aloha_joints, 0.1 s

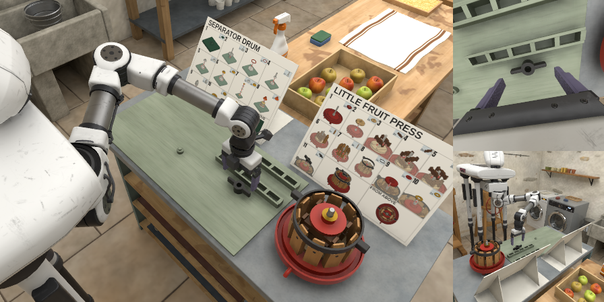R joints -48 104 98 120 81 76 -70, 650 -80 83, -1 0 -100, 0 -100 0, 102. Torso joints 686. Base. Camera 157 -489 931, 48 45 -75, 70 -71 2
[-0.841, 1.818, 1.715, 2.103, 1.420, 1.326, -1.230, 0.93, 0.686, 0.000, 0.000, 0.000]

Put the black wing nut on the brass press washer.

[-0.832, 1.799, 1.756, 2.105, 1.464, 1.301, -1.251, 0.93, 0.686, 0.000, 0.000, 0.000]
